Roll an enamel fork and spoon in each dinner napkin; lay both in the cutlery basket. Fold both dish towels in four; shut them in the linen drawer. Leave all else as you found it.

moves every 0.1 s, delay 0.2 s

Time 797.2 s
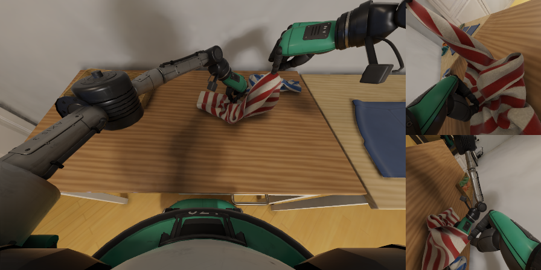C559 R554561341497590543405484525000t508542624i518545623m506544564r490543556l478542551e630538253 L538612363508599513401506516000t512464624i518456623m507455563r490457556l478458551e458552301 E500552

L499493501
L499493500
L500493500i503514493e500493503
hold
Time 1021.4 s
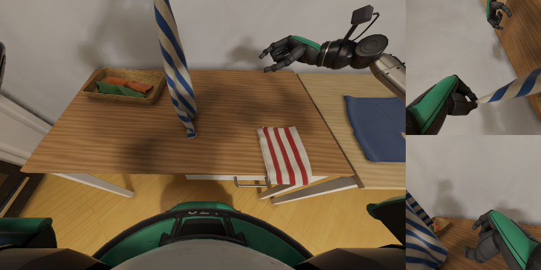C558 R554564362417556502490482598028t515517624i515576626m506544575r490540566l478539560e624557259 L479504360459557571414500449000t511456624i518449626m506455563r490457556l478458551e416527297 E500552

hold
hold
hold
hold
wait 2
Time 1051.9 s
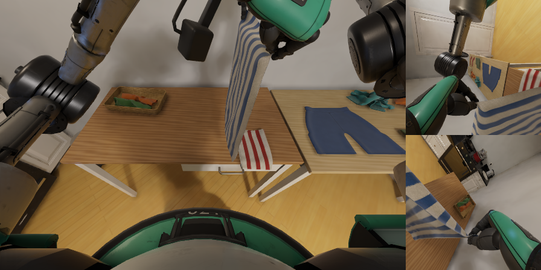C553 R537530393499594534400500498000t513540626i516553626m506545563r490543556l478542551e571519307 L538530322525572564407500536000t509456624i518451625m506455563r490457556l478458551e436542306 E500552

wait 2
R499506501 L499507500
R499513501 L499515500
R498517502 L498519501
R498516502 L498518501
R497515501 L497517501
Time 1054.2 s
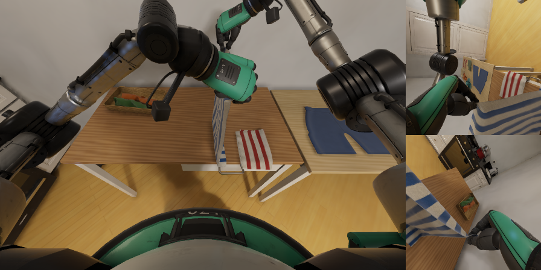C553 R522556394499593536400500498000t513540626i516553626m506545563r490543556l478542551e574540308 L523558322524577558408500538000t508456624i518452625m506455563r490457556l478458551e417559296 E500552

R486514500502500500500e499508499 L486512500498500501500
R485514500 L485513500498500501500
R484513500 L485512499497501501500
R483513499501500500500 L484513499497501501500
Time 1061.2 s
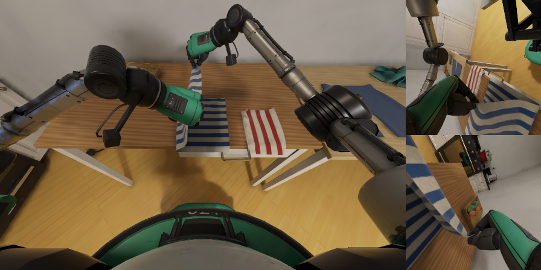C557 R497579386485587546401487491000t513540626i516553626m506545563r490543556l478542551e572559301 L496579314509584554405490531000t507455623i518454624m506455563r490457556l478458551e395561273 E500552

R520514500500498504500 L520514498505495501500
R520515500500497505500 L519515498505494502500
R518516500501497505500 L518516498505494502500
R517517500501497505500 L517517499505494502500
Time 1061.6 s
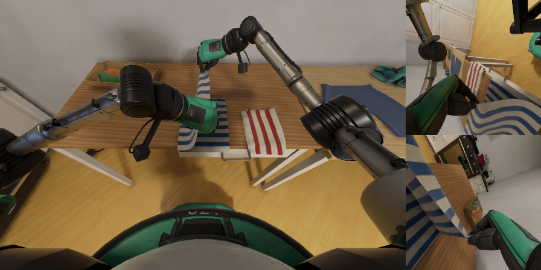C557 R505585386479586546402482488000t513540626i516553626m506545563r490543556l478542551e576563298 L504584314503581559404486523000t507455623i518455624m506455563r490457556l478458551e403567278 E500552

R516518500501497505500 L516518499505494502500
R516519500501497505500 L516519499505494503500
R515518500501497505500 L516519499505494503500
R515519500501497505500 L516519499505493502500
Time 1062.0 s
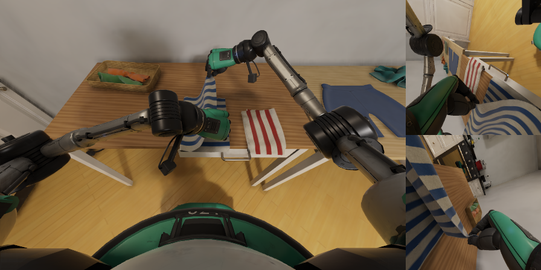C557 R511591386471584545404476484000t513540626i516553626m506545563r490543556l478542551e579567295 L511591314495576564403482514000t507454623i518455624m506455563r490457556l478458551e411572281 E500552

R515519500501497506500 L515518498505493502500
R514519500502497505500 L513518498504494503500
R512517501503498504500 L512518500504494503500
R511517501503498504500 L512518500504494503500
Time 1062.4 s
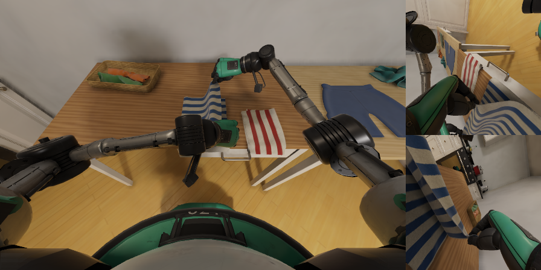C557 R518599386462581545407469479000t513540626i516553626m506545563r490543556l478542551e580571293 L517599314486572568403478503000t506454623i518455624m506455563r490457556l478458551e420578282 E500552

R511517500502497504500 L511517499503493503500
R510517500502497504500 L511516499503493503500
R510516500502498504500 L511516499503493503500
R510517500502498504500 L511517499503494503500
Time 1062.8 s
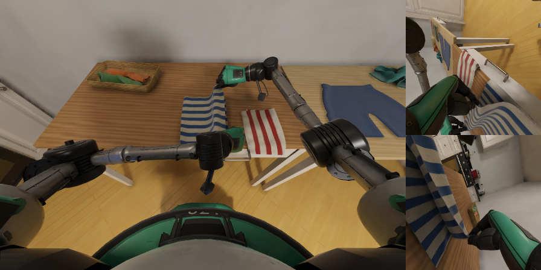C557 R522606386456577547410464475000t513540626i516553626m506545563r490543556l478542551e579573292 L521606315477567570404473494000t506454623i519455623m506455563r490457556l478458551e428582282 E500552

R509516500502497504500 L510516500503494502500t510484495
R505510501 L506510500
L502504499501499501500i502512494
R500500500 Lt511484495
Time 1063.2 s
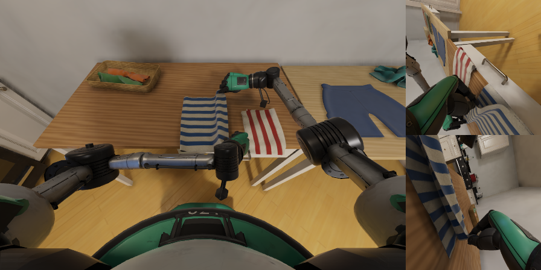C557 R526613386449572547414459470000t513540626i516553626m506545563r490543556l478542551e576572293 L525612315468563570406470484000t506453623i519456623m506455563r490457556l478458551e436585282 E500552

hold
hold
hold
hold
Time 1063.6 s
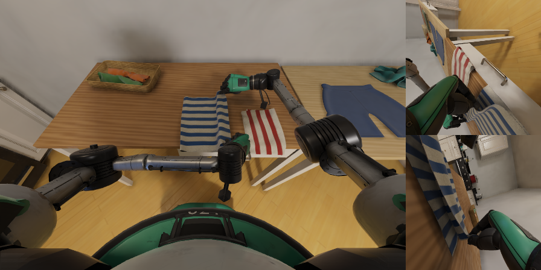C557 R527614387449572547414459470000t513540626i516553626m506545563r490543556l478542551e575571294 L526613315467563570406469483000t507449622i520465619m506454563r490457556l478458551e437586282 E500552

hold
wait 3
R494490500500502497500 L493491501498503498500
R487481500499503495500e514507492 L486483501496506497500
R482476499498504493500 L482478500495508496500
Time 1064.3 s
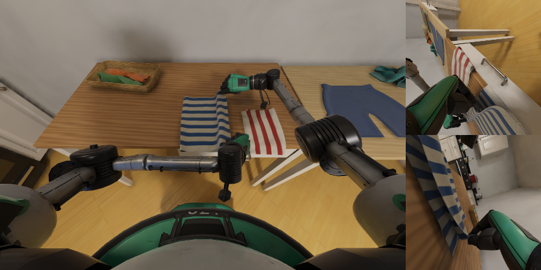C557 R526614387449572547414459470000t513540626i516553626m506545563r490543556l478542551e575571294 L526613315467563570406470483000t507449622i520465619m506453562r490457556l478458551e437586281 E500552

R481478498498504493500 L482478499495509496500e470486503
R482477498499504494500 L482477500495509496500
R482477498498504495500 L483478500495508496500
R483477499498504494500 L483479500495508496500
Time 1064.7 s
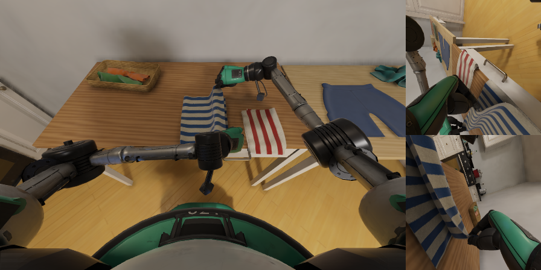C557 R520605386459578548409467476000t513540626i516553626m506545563r490543556l478542551e580573292 L519604314479569569403474496000t507449622i520465619m506453562r490457556l478458551e427582282 E500552

R483476500498504494500 L483478500495508496500
R483476500499504494500 L483479501495508496500
R483477500499504494500 L483480500495508496500
R480480500499504494500 L480482501495507497500
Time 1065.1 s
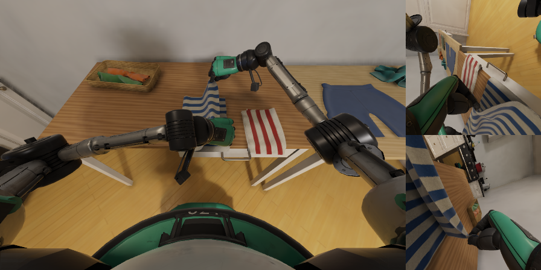C557 R513595386469582548405475482000t513540626i516553626m506545563r490543556l478542551e581570293 L513596314492575566402480509000t507449622i520465619m506453562r490457556l478458551e415575281 E500552

R477482500499503494500 L477483501494506498500
R475484500499503495500 L475484501493506499500
R475484500499503496500 L474485501494506499500
R476485500499503496500 L475485500494506498500
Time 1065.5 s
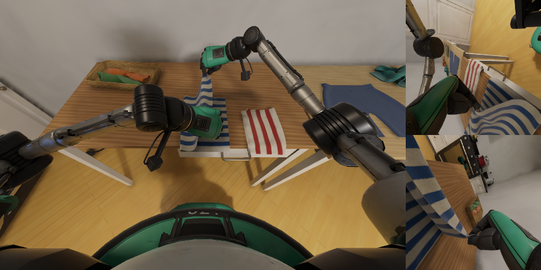C557 R505588386479585548402483487000t513540626i516553626m506545563r490543556l478542551e578565297 L505589314501580561403486520000t507449622i520465619m506453562r490457556l478458551e404568278 E500552

R475485499499502495500 L476485500494505498500
R475485499499502495500 L475485500494505499500
R475485499499502495500 L474485500494506499500
R475485499500503495500 L474485501493506498500
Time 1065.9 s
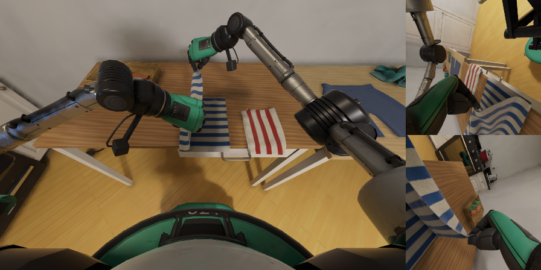C557 R495582386486587547401489491000t513540626i516553626m506545563r490543556l478542551e572560300 L495582314508584554405490529000t507449622i520465619m506453562r490457556l478458551e394561272 E500552

R475486499500503496500 L474487501493506498500
R475492500500502497500 L475492501494505499500
R475498500500501497500 L475498501496504500500
R474502499500501497500 L476502501496503500500
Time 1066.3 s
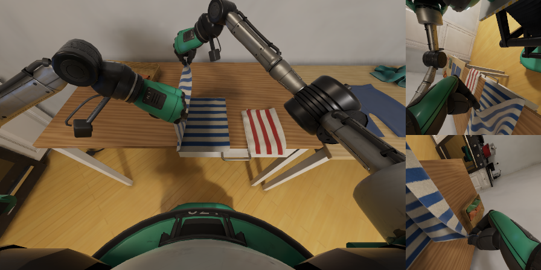C557 R485576385493588547400495495000t513540626i516553626m506545563r490543556l478542551e564554303 L484577314514588545408496538000t507449622i520465619m506453562r490457556l478458551e387554265 E500552

R474502499500501498500 L475502501496503500500
R474502499500501498500e479489501 L475502501496503499500
R477503499501501498500e483487501 L477503500496503499500
R488507500501501499500e494493501 L489508500497502500500
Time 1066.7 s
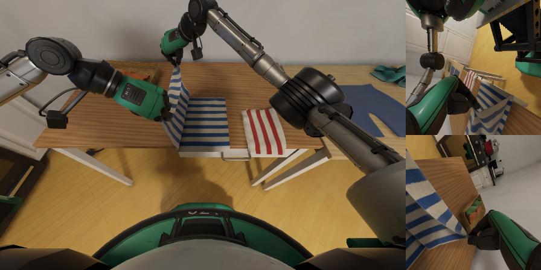C557 R475577385497589546400499496000t513540626i516553626m506545563r490543556l478542551e554551304 L474577314517590540410498543000t507449622i520465619m506453562r490457556l478458551e383550258 E500552

R502513500e505503500 L502513500
R517513500500500501500 L516512500501499501500
R524506500500499503500 L523505500504498501500
R528502501500498503500 L526503499505497501500
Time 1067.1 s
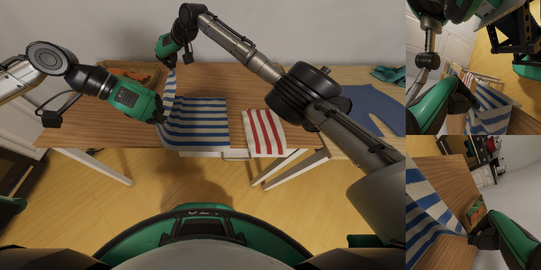C557 R471581385499588547400500498000t513540626i516553626m506545563r490543556l478542551e551548305 L471581314518591536411500545000t507449622i520465619m506453562r490457556l478458551e381549255 E500552

R527502500500498503500 L526502498505497500500
R526502500500498503500 L526503498504497500500e510509516
R527503501499499503500 L526503498504497500500
R527503501499499503500 L527503500505497500500
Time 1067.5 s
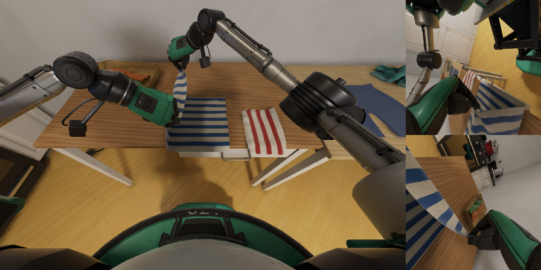C557 R482582385494588547400496495000t513540626i516553626m506545563r490543556l478542551e560553304 L481583314516589543409497541000t507449622i520465619m506453562r490457556l478458551e384554260 E500552

R526503500500498502500 L527503500505497500500
R525506499500498503500 L526506500504496501500
R524510500500498503500 L524509499504496501500
R524513501500498504500 L523511499505495501500
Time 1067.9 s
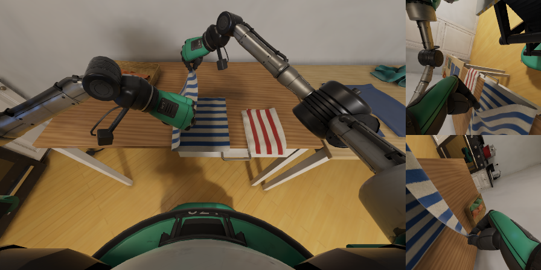C557 R493583385490588547401492493000t513540626i516553626m506545563r490543556l478542551e569556302 L492584314513586549407494537000t507449622i520465619m506453562r490457556l478458551e390558267 E500552

R523512501500498504500 L523512499505495501500
R523512501499498504500 L523512499505495501500
R522511501499498503500 L523512500505495502500
R523512501500498503500 L523512499505495502500
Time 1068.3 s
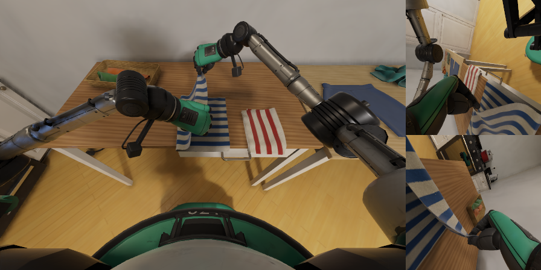C557 R502588386484587546401487490000t513540626i516553626m506545563r490543556l478542551e576561299 L502589314508584554405490530000t507449622i520465619m506453562r490457556l478458551e397564274 E500552

R523513500500498504500 L523513499505495501500
R522518500500497506500 L522517499506493502500
R521522500501496507500 L520521500506491504500
R520525500502495508500 L520523500507490505500
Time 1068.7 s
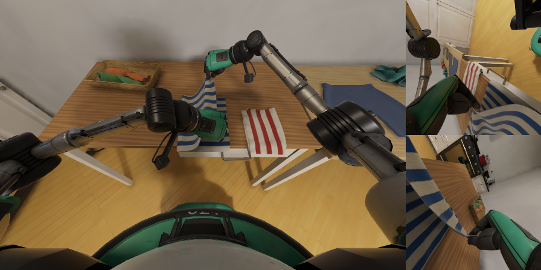C557 R511593386478586545403481487000t513540626i516553626m506545563r490543556l478542551e580564296 L511594315502580560403486522000t507449622i520465619m506453562r490457556l478458551e407571278 E500552

R520525500502495509500 L520524499507490504500
R519525500501496509500 L520525498507490504500
R518524500501496508500 L519526498506491505500
R516522500503496507500 L516524499506491505500
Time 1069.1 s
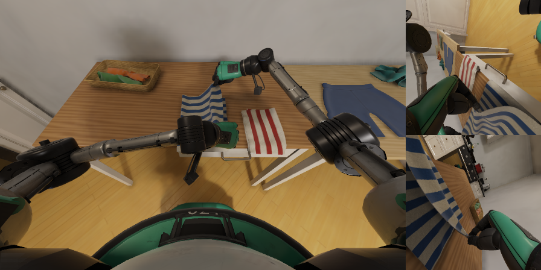C557 R519603386464582545407470480000t513540626i516553626m506545563r490543556l478542551e581570293 L518604315488574567403478506000t507449622i520465619m506453562r490457556l478458551e418578281 E500552

R514522500504496506500 L513523500506490504500
R511520500504496506500 L512522499506490504500
R510518500504496506500 L511520499506491504500
R506511500 L507513499504494503500
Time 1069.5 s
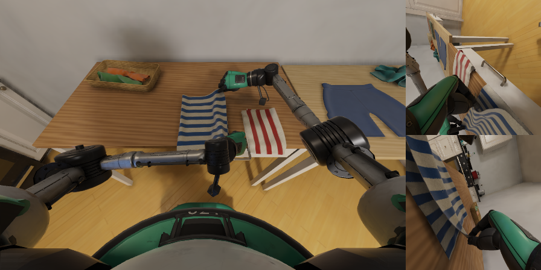C557 R525613386454576546411462474000t513540626i516553626m506545563r490543556l478542551e578572293 L524613315473567570404472490000t507449622i520465619m506453562r490457556l478458551e430585280 E500552

R502504500501499501500 L502505500502498501500
hold
hold
hold
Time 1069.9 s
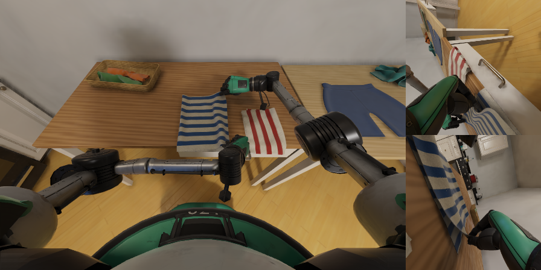C557 R527616387449572547414458470000t513540626i516553626m506545563r490543556l478542551e574570295 L526618315466562571406469482000t507449622i520465619m506453562r490457556l478458551e437588279 E500552

R501500500
hold
hold
hold
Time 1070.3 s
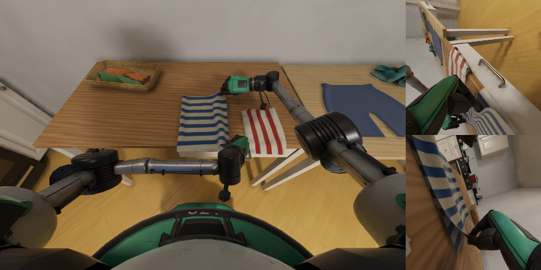C557 R527616387449572547414459470000t513540626i516553626m506545563r490543556l478542551e574570295 L526618315467562571406470483000t507449622i520465619m506453562r490457556l478458551e437588279 E500552

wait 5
R501504500500500501500 L502503499501499500500
R502508500500499502500 L504508498502498501500
R503509500e484483512 L505511497503498501500
R502507499500499501500e484480512 L504510496503499501500
Re489486508 L502506497
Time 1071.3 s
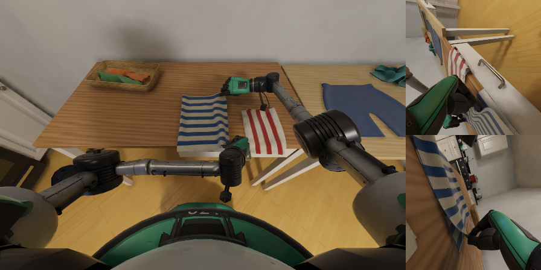C557 R528618387448571546415457470000t513540626i516553626m506545563r490543556l478542551e573568296 L527619315465561571407469481000t507449622i520465619m506453562r490457556l478458551e438588279 E500552

hold
hold
hold
Ri504479491 Lt510489496i501502499
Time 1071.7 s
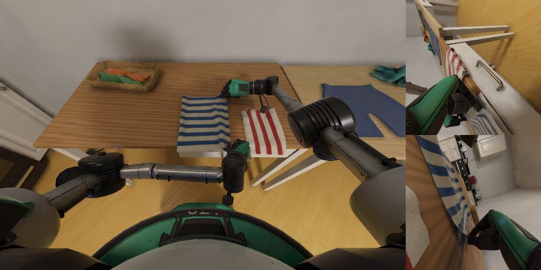C557 R528620386446571546416456469000t513540626i516553626m506545563r490543556l478542551e568563300 L528622314464559572407469479000t507449622i520465619m506453562r490457556l478458551e440589278 E500552

Rt503515495i502486495m500500503r500499502l500499501 Lt509497499i499494502m500501502r500501502l500501501
Rt503500498i500501499m500499506r500499504l501499502 Lt508512502i497480506m500502506r500501504l501502505
Rt502490498i498514500m500499510r500498508l501498507 Lt507521503i496469507m500503510r500503507l500501506
Rt502488499i498516500m500499508r500499505 Lt507526503i496469506m500502506r500502508l501502507
R500500500t502488499i499513499m500500506l500499505 Lt508529504i495465506
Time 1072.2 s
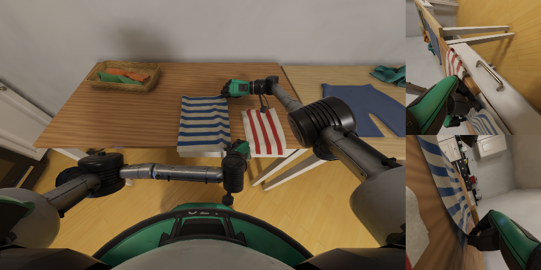C557 R528620386447571546415457469000t513538625i516553626m506544567r490542558l478541553e568563300 L528622314464559572407469479000t508450621i519462619m506455566r490458559l478460554e440589278 E500552

Rt501495500i500504499m500500502r500500502l500499502 Lt510522502i497476502m500500502r500500502
Rt500499500 Lt502505501i499496501r500500501l500500501
Ri500499500r500500502l500500501 Lt499497500i500505500r500500501
Rr500500502 Lt498494500i501508500m500500502
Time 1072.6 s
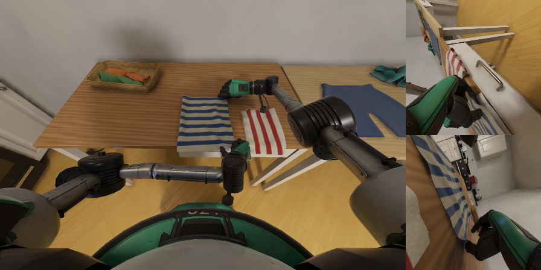C557 R528620386447571546415457469013t516527624i515567625m506544574r490541564l479539559e568563300 L528622314464559572407469479023t517479624i514425625m506456571r490460565l479461559e440589278 E500552

Lm500500502
hold
hold
hold
R503497499t500496500i500504501e510510494 L502497497t500503500i500498500
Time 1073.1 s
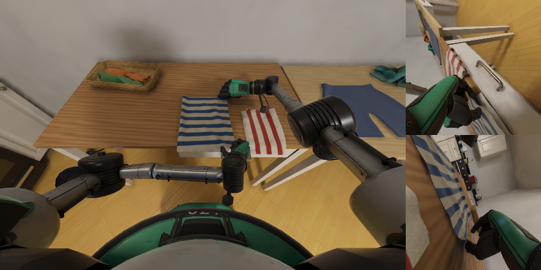C557 R528620386447571546415457469012t515527624i515566625m506544574r490540566l478539559e568563300 L528622314464559572407469479014t515474624i515432625m506457574r490460566l479461560e440589278 E500552

R506495497e519519488 L504494495
R508494495 L506492493
R508492495501500501500 L505492493
R507492496 L504492493500499501500
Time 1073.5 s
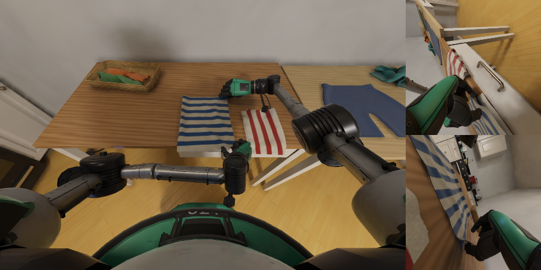C557 R530619386447571546415457469017t515524624i515569626m506544574r490540566l478539559e572567297 L529621313464559572407469479017t515476624i516431625m506457574r490460566l479461560e441590278 E500552

R507492495500500501500 L503492493499500500500
R507489493499503502500 L501490492499500499500
R508486488497506503500 L498488490500501497500
R509483485496508504500 L496486489500501496500
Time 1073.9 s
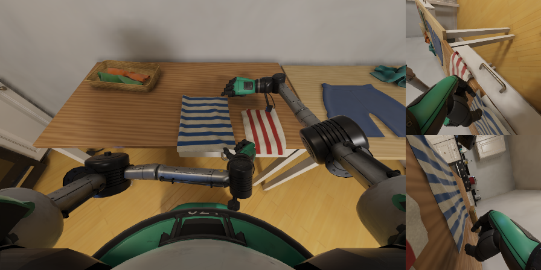C557 R533616384446570546416456469018t515524624i515570626m506544574r490540566l478539559e578571293 L531618310464560572407469479018t515476624i516431625m506456574r490460566l479461560e443590278 E500552

R509481484496509504500 L496486489500501496500
R508482484496509504500 L496486489499501496500
R507483485497508504500e524508475 L496486490499502496500
R507483486497508504500 L495486490499502496500
